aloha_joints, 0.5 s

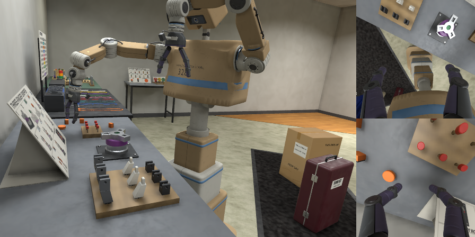R joints 97 48 -123 68 -60 7 28, 465 -500 81, 13 -9 -99, 11 99 -8, 59, tips 0 -38 146, 0 37 147. L joints 139 -1 -105 87 -78 49 -94, 341 61 374, 0 0 -100, 0 -100 0, 126, tips 0 75 146, 0 -74 147. Torso joints 555. Base. Camera 1092 655 422, -78 -57 -24, -61 79 8
[2.434, -0.011, -1.836, 1.517, -1.353, 0.863, -1.634, 1.00, 0.000, 0.075, 0.146, 0.000, -0.074, 0.147, 1.697, 0.845, -2.147, 1.181, -1.048, 0.117, 0.491, 0.47, 0.000, -0.038, 0.146, 0.000, 0.037, 0.147, 0.555, 0.000, 0.000, 0.000]

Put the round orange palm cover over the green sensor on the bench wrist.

[2.433, -0.008, -1.838, 1.518, -1.353, 0.863, -1.636, 1.00, 0.000, 0.075, 0.146, 0.000, -0.074, 0.147, 1.531, 0.947, -2.078, 0.954, -0.880, 0.136, 0.608, 0.47, 0.000, -0.038, 0.146, 0.000, 0.038, 0.147, 0.555, 0.000, 0.000, 0.000]
